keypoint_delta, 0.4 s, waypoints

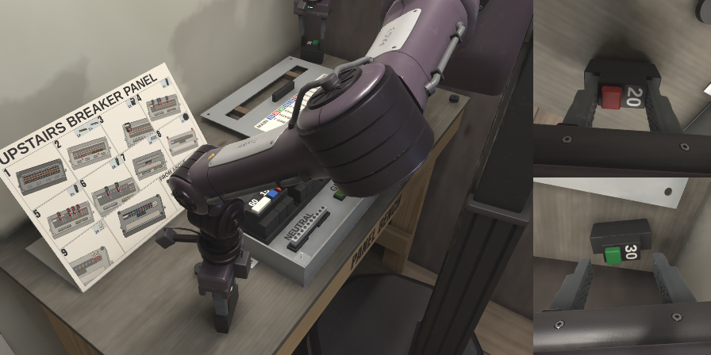R 144 646 1481, 6 98 18, -94 -1 35, 59. L -79 694 490, 0 100 0, 20 0 98, 43. Base. Camera 1572, -1 65 76, 100 1 0

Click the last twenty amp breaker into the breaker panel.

R500500501500500500499500498 L500450511498500488502500508 B500500500
